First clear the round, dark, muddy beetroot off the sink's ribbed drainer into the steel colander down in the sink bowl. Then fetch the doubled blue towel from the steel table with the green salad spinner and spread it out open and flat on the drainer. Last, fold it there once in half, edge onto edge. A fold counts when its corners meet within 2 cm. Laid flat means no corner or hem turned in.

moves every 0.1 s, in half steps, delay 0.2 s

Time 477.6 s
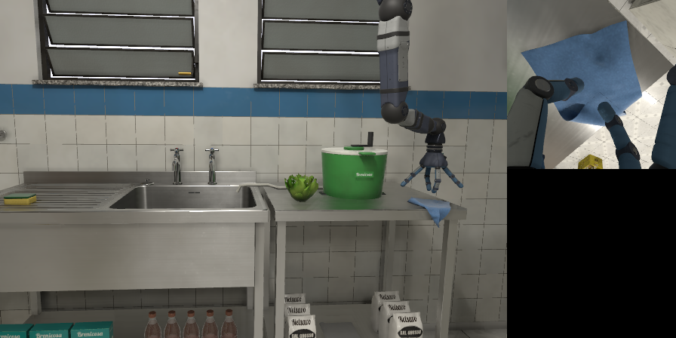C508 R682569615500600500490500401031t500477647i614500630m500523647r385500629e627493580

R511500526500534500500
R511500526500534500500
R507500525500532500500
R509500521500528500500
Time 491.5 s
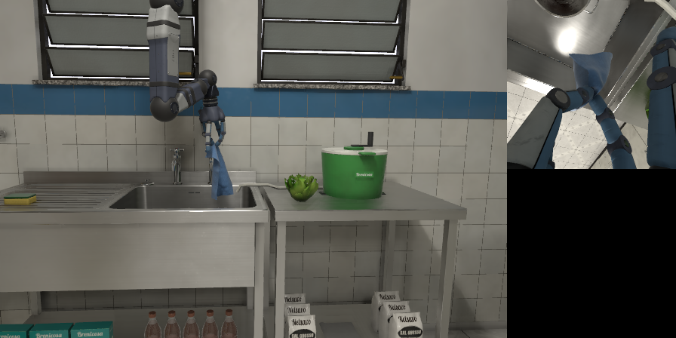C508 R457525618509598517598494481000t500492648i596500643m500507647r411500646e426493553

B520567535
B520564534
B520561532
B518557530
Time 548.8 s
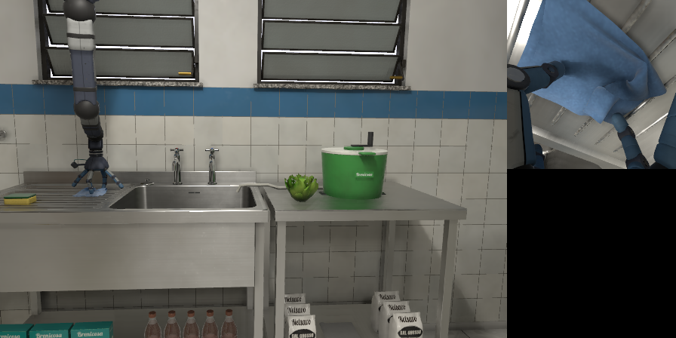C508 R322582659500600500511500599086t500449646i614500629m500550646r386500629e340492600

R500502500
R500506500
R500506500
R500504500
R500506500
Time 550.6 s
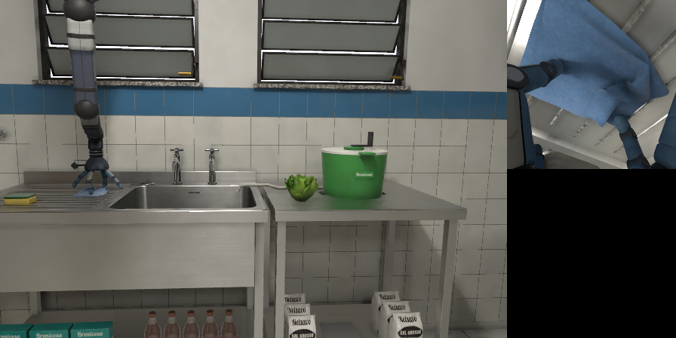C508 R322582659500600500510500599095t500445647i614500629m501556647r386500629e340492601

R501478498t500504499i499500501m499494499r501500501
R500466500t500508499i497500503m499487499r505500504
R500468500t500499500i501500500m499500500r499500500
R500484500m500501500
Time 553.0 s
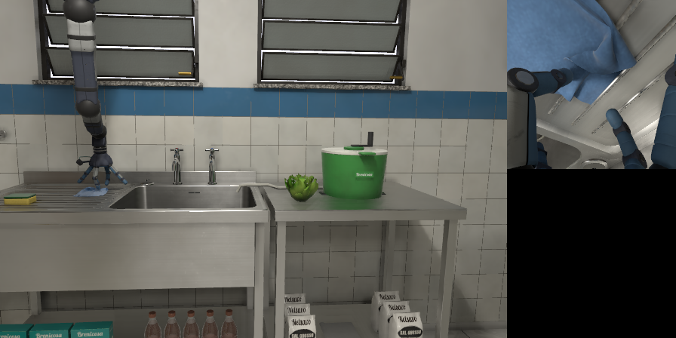C508 R322578672500600505507495600063t500460647i613500631m500539646r387500631e338490609

R497496523
R498498521
hold
hold
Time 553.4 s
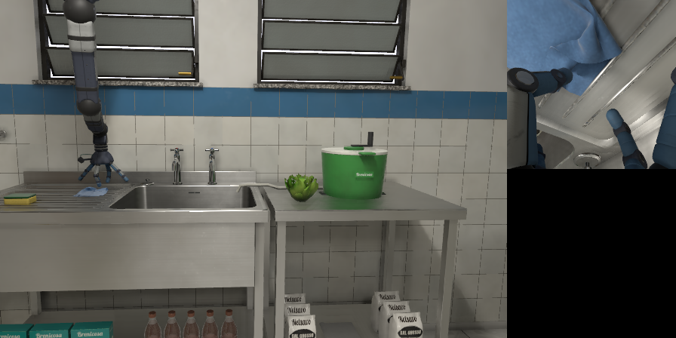C508 R321577678500600505507495600064t500460647i614500630m500540646r386500630e337488615

hold
hold
R497502475
R495502448499500502500
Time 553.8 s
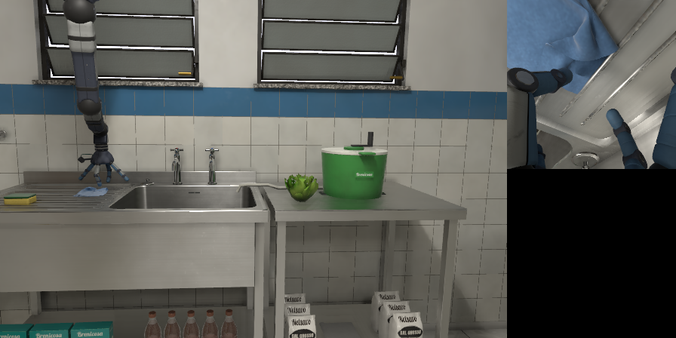C508 R321577678500600505507495600064t500460647i614500629m500540646r386500630e337488615

R494508435
R496512446
R495522465
R495526485
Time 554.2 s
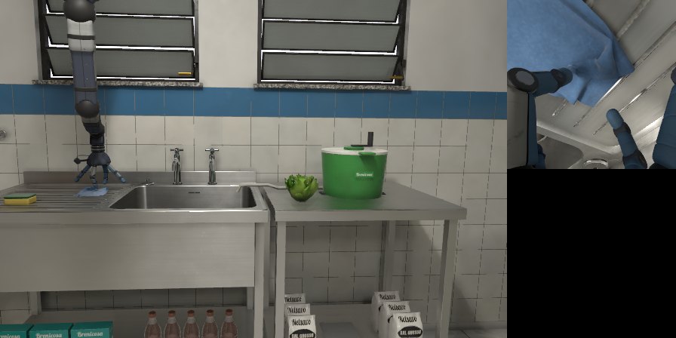C508 R320578668500600505507495600064t500460647i614500629m500540646r386500630e338491606

R496518498
hold
hold
hold
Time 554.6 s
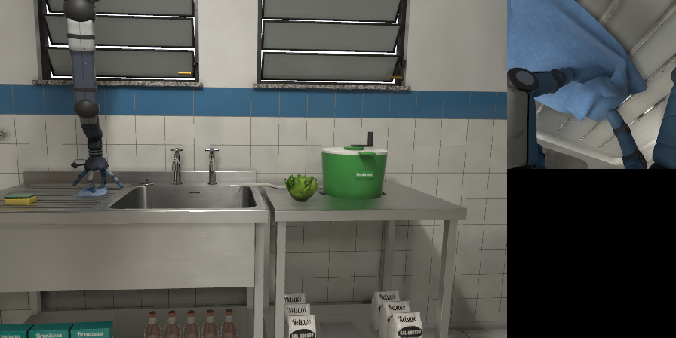C508 R319582665500600505507495600064t500460647i614500629m500540646r386500630e339491604

R501500507
R498500514
R498500521
R497500518
R499500517
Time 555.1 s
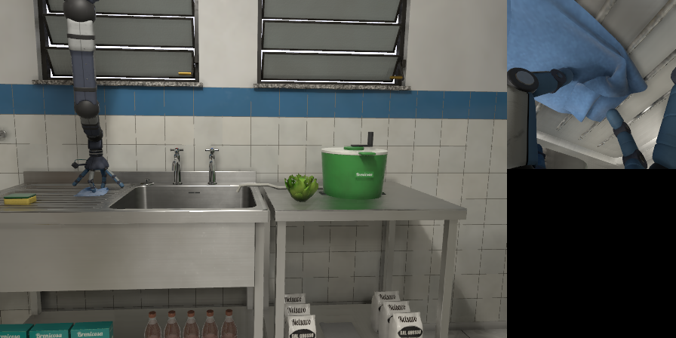C508 R319582666500600505507495600064t500460647i614500629m500540646r386500630e338491605

R498500516
hold
hold
hold
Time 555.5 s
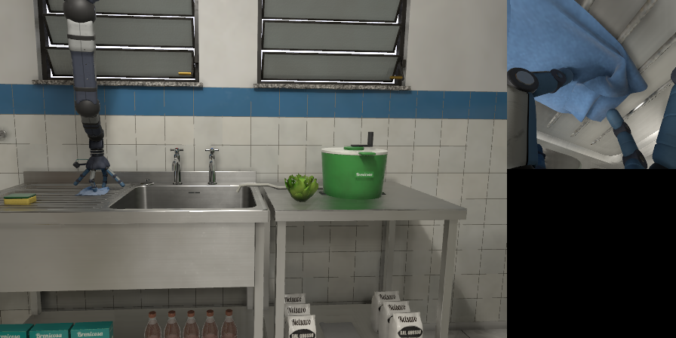C508 R319582670500600505507495600064t500460647i614500629m500540646r386500630e337490610

R500500500
R500496500
R501478498
R501462492500498500500t500502500m500499500
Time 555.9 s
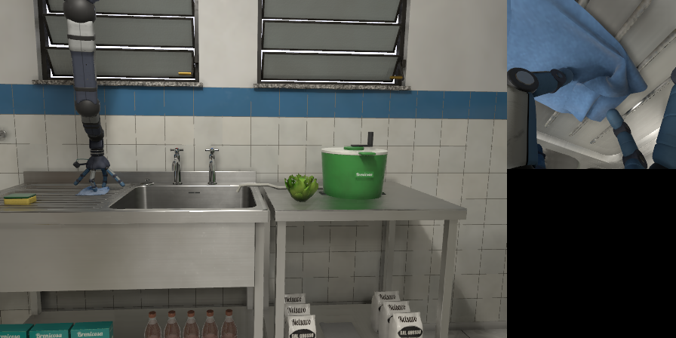C508 R319582670500600505507495600064t500460647i614500629m500540646r386500630e337490610

R502468473500488500500t500505500m500496500
R504486454500480500500t500508500m500492500
R506498444500478500500t500510500m500489500
R505502446501478498500t500511500m500489500
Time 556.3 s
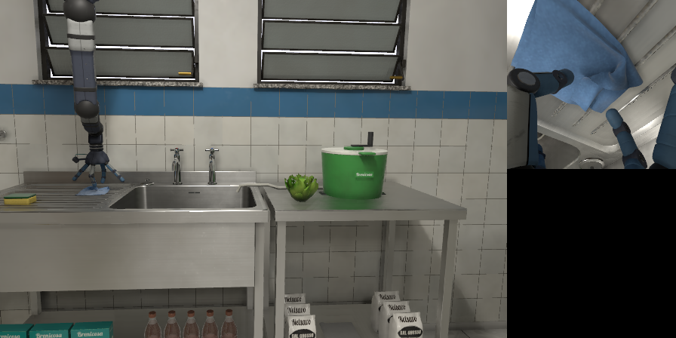C508 R319576667499600505502495600059t500463647i614500629m500538646r386500630e339491605

R505512452501480498500t500503500m500498500
R503522462500484500500t500505498i498500502m500494498r502500502
R502528479500490500500t500501500i500500499m500499500r500500499
R501528492t500504500m500496500
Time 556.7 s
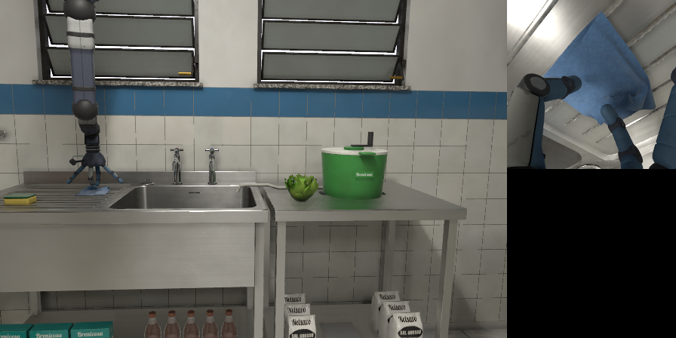C508 R320577656499600506487494599041t500472647i614500629m500529646r386500629e342493594

R500516500m500498501
Rt500500501m500499500
Rt500503499i503500497m500496499r497500497
Rt500501500i504500496m500499500r496500496
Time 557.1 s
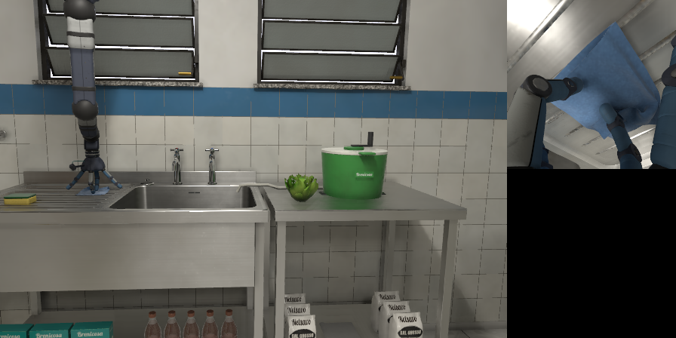C508 R320582654499600505484494598034t500476646i611500633m500525646r389500633e342493593

Rt500502499m500499500
R500502500t500504498i503500498m500495498r497500497
R500504500t500499500i504500496m500501500r495500496
R500504500t500502500i503500497m500496499r496500497
R499504502t500504499i499500501m500493498r499500499
R499504502t500506498i494500505m500492497r505500504
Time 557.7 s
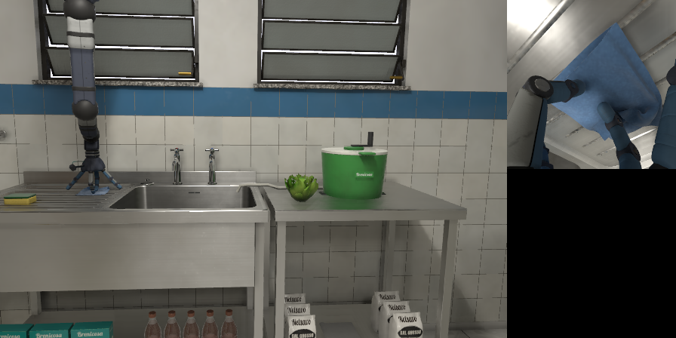C508 R320582654499600505484495599028t500478645i612500631m500522645r389500633e342493593

R500504500t500496502i502500499m500503502r498500498
Rt500493503
Rt500491503
Rt500492503
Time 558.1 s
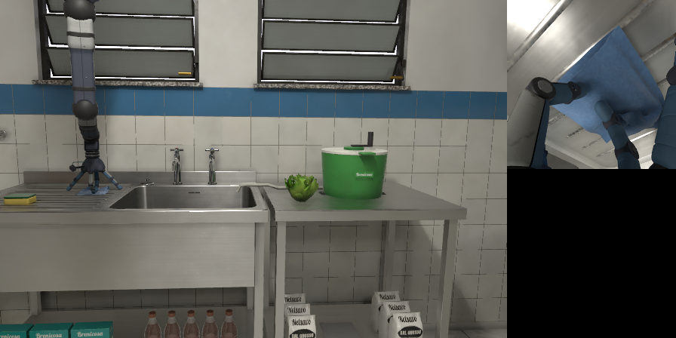C508 R320583654499600505484494599021t500482644i611500633m500518645r389500633e342493593

R501504498t500492503
hold
Rt500492503m500502500
R501504498t500488503m500505500
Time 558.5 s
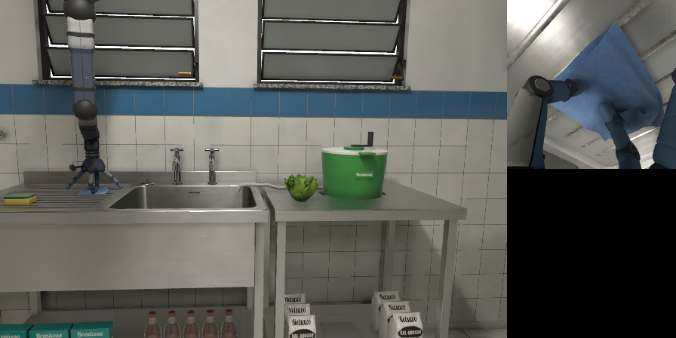C508 R320582655499600505484494599029t500478646i614500629m500523647r386500629e342493594

R501504503502500501500t500491503m500501500
R500504506t500488502m500504500
R500504506t500491502m500501500
R499504508500500500500t500488502m500505500
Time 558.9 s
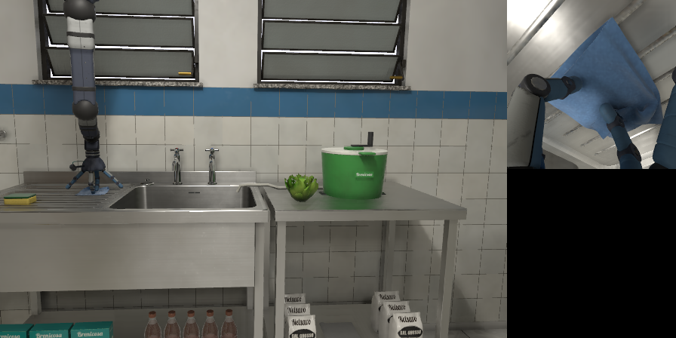C508 R320582655499600506484494598036t500473647i614500629m500526647r386500629e342493594

R500504506t500492502m500502500
R499504508498500499500t500490501m500505500
R499506508t500493501m500502500
R500504511t500491500m500505500
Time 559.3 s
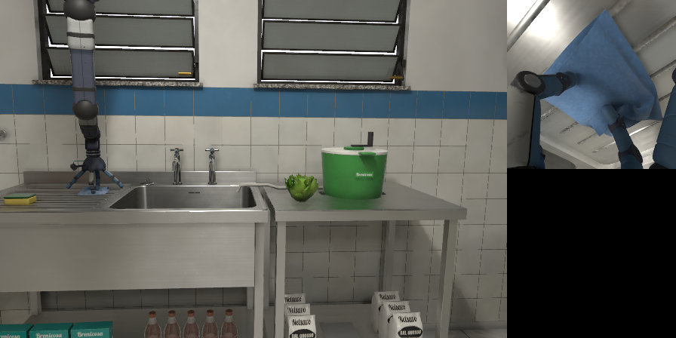C508 R319582657499600505484495599047t500466647i614500629m500529647r386500629e341492596

R500504506t500491499m500507500
R500504504t500489499m500510500
Rt500487499m500512500
Rt500489499
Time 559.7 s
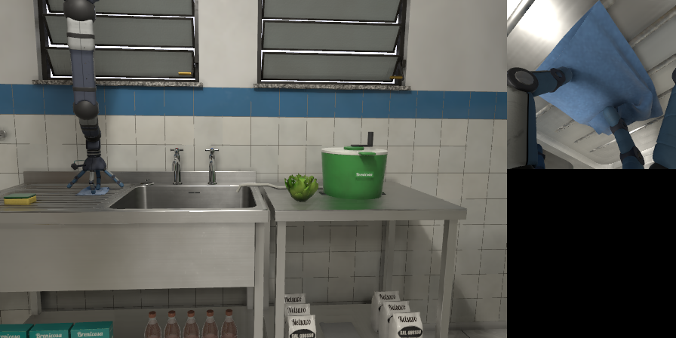C508 R319582660499600504484496599062t500457647i614500629m500535647r386500629e340492599

R500502500500500500500
Rt500493500m500499500
Rt500504501i499500501m500493499r501500501
Rt500510500i495500504m500487497r506500505
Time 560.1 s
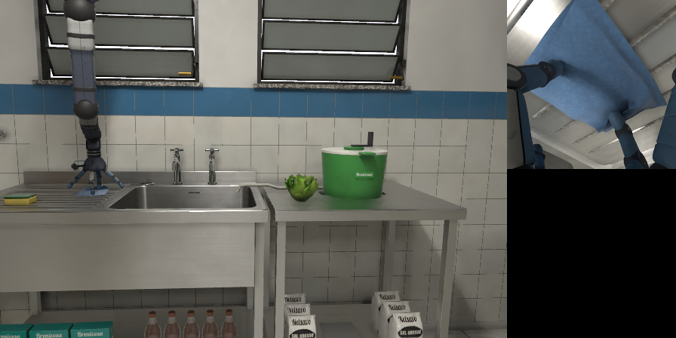C508 R319582660499600504484496599083t500446645i614500629m500544647r386500629e340492599

Rt500513500i494500505m500487497
Ri494500505r506500505
Rt500507500i494500505m500494500r506500505
Rt500499501i505500495m500514503r494500495
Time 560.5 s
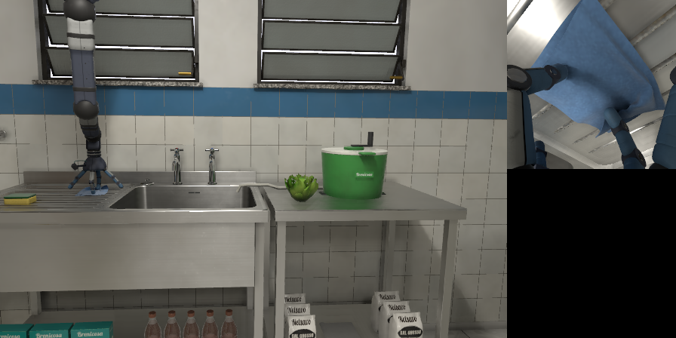C508 R319582660499600504484496599062t500454646i610500633m500532644r390500633e340492599

hold
Rt500496501i507500494r494500495
Rt500496501r497500497
hold
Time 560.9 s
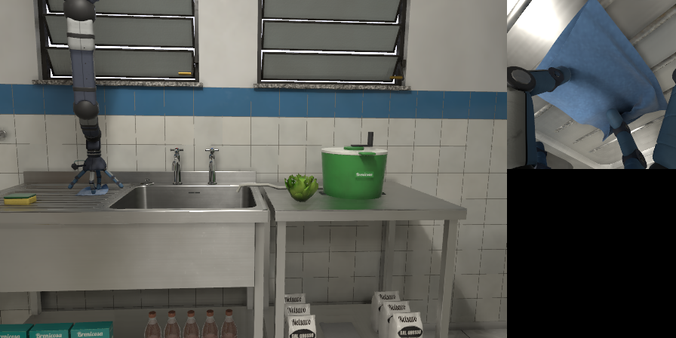C508 R319582660499600504484496599069t500457646i612500631m500541647r387500631e340492599

hold
Rt500497501r497500497
hold
R500502500504500500500t500493500m500504500r496500496
R499502502508500501500t500497500m500501500
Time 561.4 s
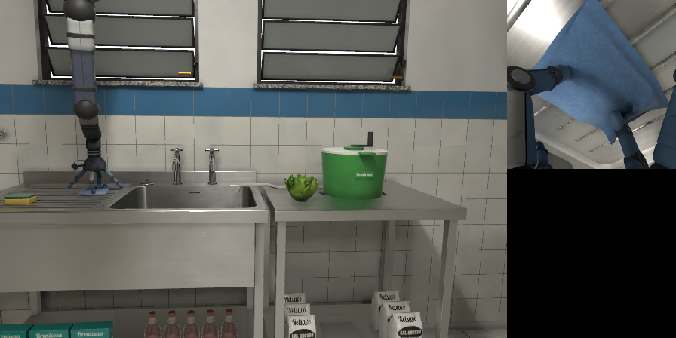C508 R319582660499600504484496599074t500455647i615500629m500545647r388500632e340492600

R498502504t500494500m500504500
R499502508504500502500t500496500m500502500
R500504511t500493500m500505500
R500504511t500496500m500502500
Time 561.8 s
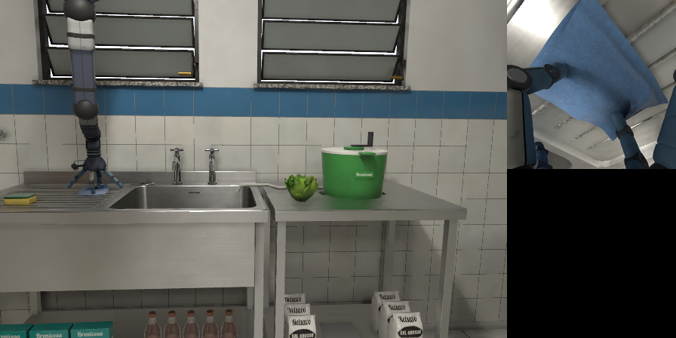C508 R319581661499600507484493598081t500450647i614500629m500547647r388500632e340492598

R497504512498500499500t500495500m500505500
R497504512m500503500
R497504512498500499500t500495500m500506500
R500504511498500499500t500493500m500508500
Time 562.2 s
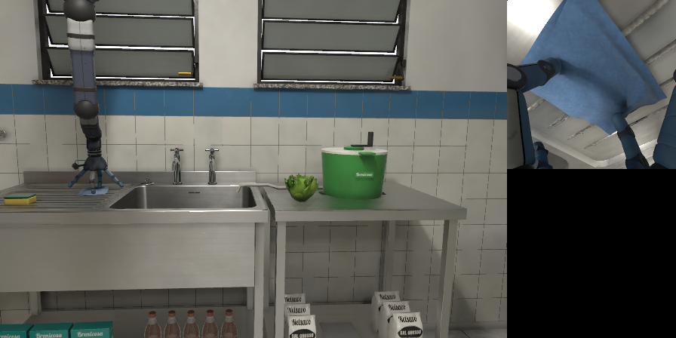C508 R318582664499600506484494599094t500442646i614500629m500552647r388500632e339491602

Rt500490500m500511500
Rt500488499m500512499
R501502498t500489499
hold
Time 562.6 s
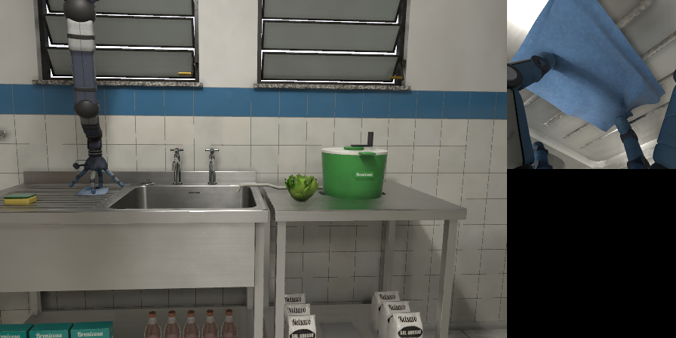C508 R318582665499600504484495599110t500434646i614500629m500560647r388500632e338491605

Rt500497500m500503500
R500502500500500500500t500501500
Rt500503500
R500496500t500504500
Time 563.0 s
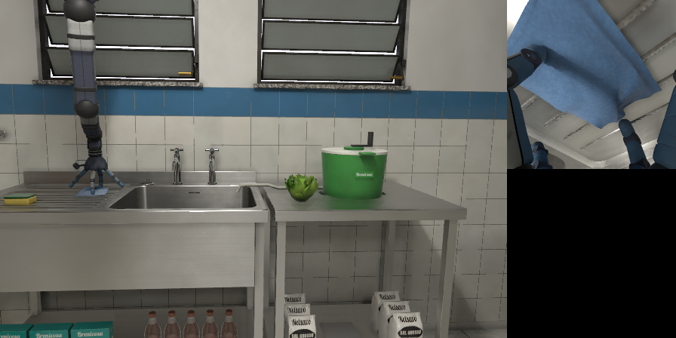C508 R318582665499600505484495599126t500425646i614500629m500567646r388500632e338491605

R500478500t500505501
R498464499t500504501
R495456496498500499500t500503501
R492456494496502498500
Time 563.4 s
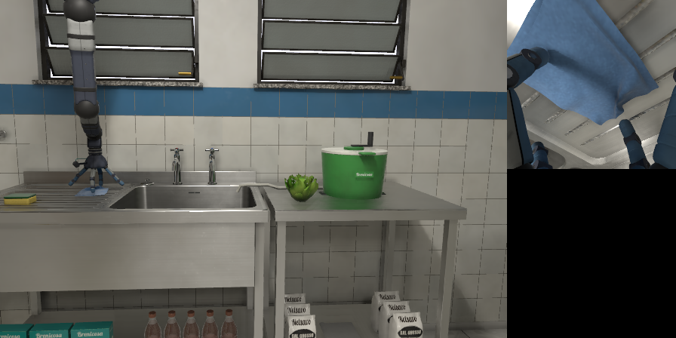C508 R318579665499600504484495599122t500430646i614500629m500568646r388500632e339491604

R486460492494502500500
R486468492494500500500t500501500
R491482496496500498500
hold
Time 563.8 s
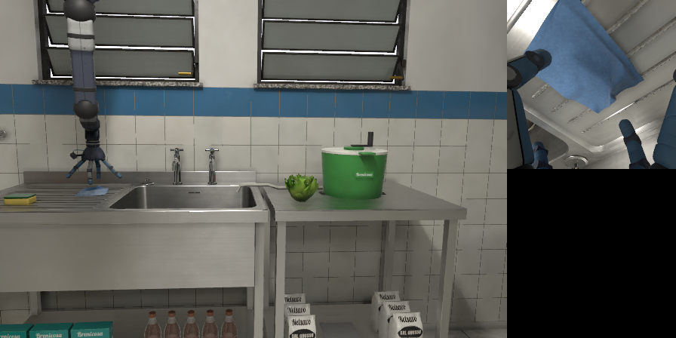C508 R316570663499600501485498599120t500432647i614500629m500568646r388500632e339492601

R500500500
hold
R501498503500502500500t500498500m500502500
R500488506497514501500t500494500m500505500
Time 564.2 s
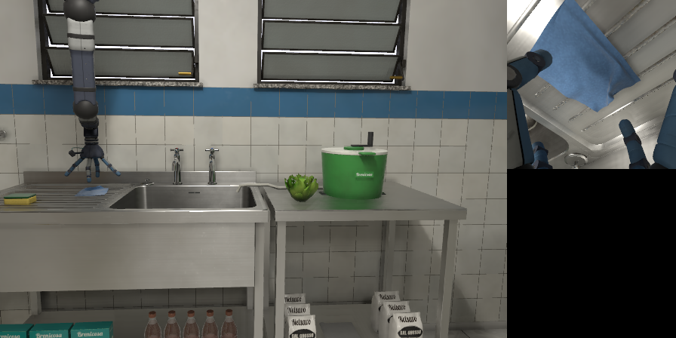C508 R316569663500600500485500599120t500432647i614500629m500568646r388500632e339492602

R502478512499526502500t500491500m500509500
R503474514504532502500t500490500m500511500
R502474512506534502500t500490500m500512500
R503474514502532501500t500492500m500510500
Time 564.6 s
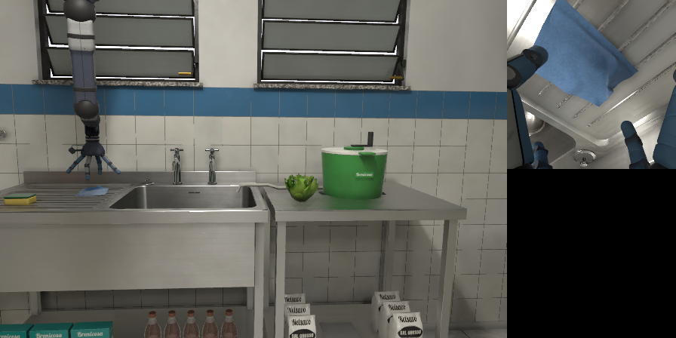C508 R316565665499600501497499600133t500426647i614500629m500574647r388500632e339491603

R503476514496530498500t500494500
R500476515494530500500t500496500
R501474513496534500500
R500470515498536499500
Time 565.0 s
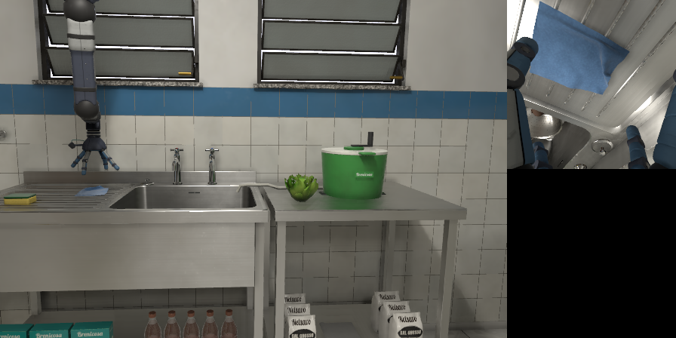C508 R316560668500600501521499598150t500415647i614500629m500586646r388500632e339491604

R502472516500536500500
R502470516500534500500
R503470514500536500500
R504470517500536500500
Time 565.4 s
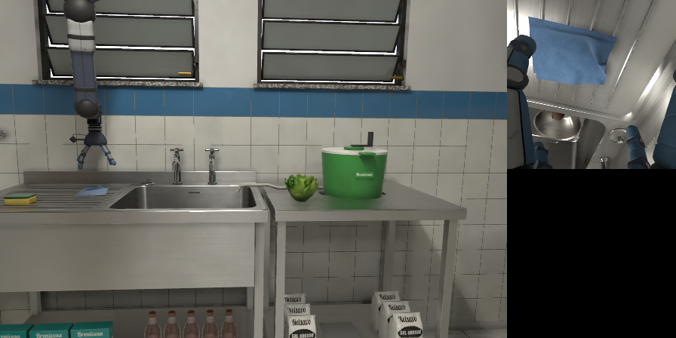C508 R316554671499600500546500589150t500414647i614500629m500586647r388500632e338490607

R502472516498536499500
R502472516500534500500
R500472515500534500500
R501480509498526499500
